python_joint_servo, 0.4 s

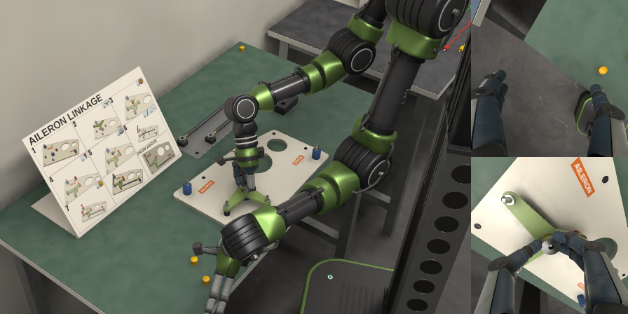R joints -42 22 61 34 -79 93, 440 158 63, 6 -10 -99, 54 -83 11, 18, tips 0 -19 143, 12 13 145, -12 20 147. L joints 53 10 85 30 -105 44, 414 565 107, 23 24 -94, 16 -97 -20, 126, tips 0 75 145, 12 -74 147, -12 -74 147. Torso joints 845. Base. Camera 197 1389 1270, 16 -73 -66, -97 -24 2
right.servo_j([-0.725, 0.384, 1.064, 0.589, -1.387, 1.628])
right.gripper.move(0.018)
right.move_thumb(0.000, -0.019, 0.143)
right.move_index(0.012, 0.013, 0.145)
right.move_middle(-0.012, 0.020, 0.147)
left.servo_j([0.926, 0.172, 1.482, 0.529, -1.825, 0.776])
left.gripper.move(0.126)
left.move_thumb(0.000, 0.075, 0.145)
left.move_index(0.012, -0.074, 0.147)
left.move_middle(-0.012, -0.074, 0.147)
torso.move(0.845)
base.move(0.000, 0.000, 0.000)

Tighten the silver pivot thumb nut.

right.servo_j([-0.727, 0.386, 1.061, 0.588, -1.419, 1.577])
right.gripper.move(0.000)
right.move_thumb(0.000, 0.005, 0.133)
right.move_index(0.012, -0.001, 0.138)
right.move_middle(-0.012, -0.001, 0.138)
left.servo_j([0.928, 0.166, 1.491, 0.530, -1.828, 0.776])
